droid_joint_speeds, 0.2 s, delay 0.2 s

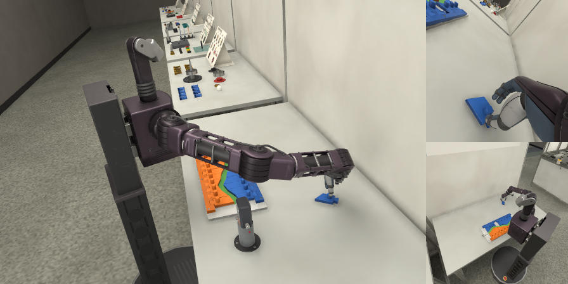R joints 79 65 -93 61 128 -61 -73, 517 -396 39, 0 0 -100, 57 82 0, 30, tips 12 18 104, 20 60 106, 6 61 105, -8 34 55, -18 33 50. Torso joints 610. Base. Camera -139 -1113 773, 30 83 -47, 91 -40 -13

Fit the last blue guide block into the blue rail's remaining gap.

[-0.10, -0.04, 0.03, -0.07, 0.03, 0.04, -0.08, 0.83, 0.000, 0.017, 0.000, 0.000, -0.023, -0.003, 0.000, -0.017, 0.000, 0.000, 0.000, 0.000, 0.000, 0.000, 0.000, 0.000, 0.000, 0.000, 0.00]
